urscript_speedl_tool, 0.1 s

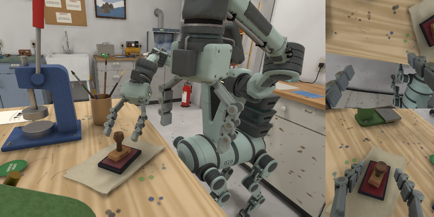R -105 252 466, -22 64 -74, -96 0 29, 71. L 58 168 306, 0 100 0, -70 0 71, 116. Camera 338, 1 36 93, 100 -4 0

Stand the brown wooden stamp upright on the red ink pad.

speedl(in_tool([0.025, -0.015, -0.188, 0.00, 0.00, 0.00]), a=5) # right
rq_move(98) # right
speedl(in_tool([0.000, 0.000, 0.000, 0.00, 0.00, 0.00]), a=5) # left
rq_move(0) # left
